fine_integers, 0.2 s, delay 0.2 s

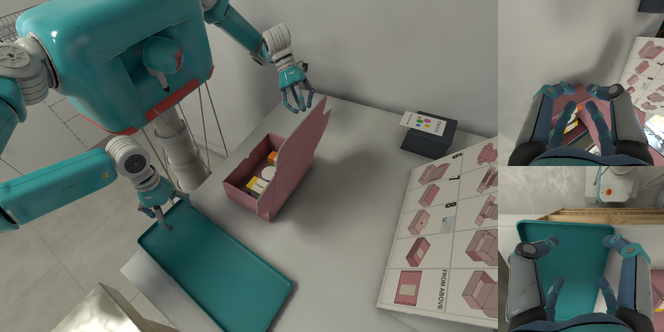R 312 -255 68, 6 0 -100, 70 72 4, 85, tips 0 -49 123, 49 0 123, 0 49 123, -49 0 123. L 443 228 133, 55 -20 -81, 65 72 26, 26, tips 0 20 123, 20 0 123, 0 -20 123, -20 0 123. Base. Camera 720 -349 605, -45 47 -76, 80 59 -11
31243,-25496,6759,11621,28641,366,8504,0,-4925,12314,4922,0,12342,0,4918,12325,-4939,0,12336,44326,22843,13301,9961,23077,473,2608,0,1965,12293,1968,0,12301,0,-1983,12313,-1971,0,12296,0,0,0

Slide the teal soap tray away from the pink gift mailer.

28223,-28150,4021,11615,28590,382,8555,0,-4926,12314,4959,0,12342,0,4954,12325,-4975,0,12335,44335,22862,13290,9960,23081,480,2606,0,1944,12294,1979,0,12297,0,-1994,12309,-1982,0,12292,0,-3,0
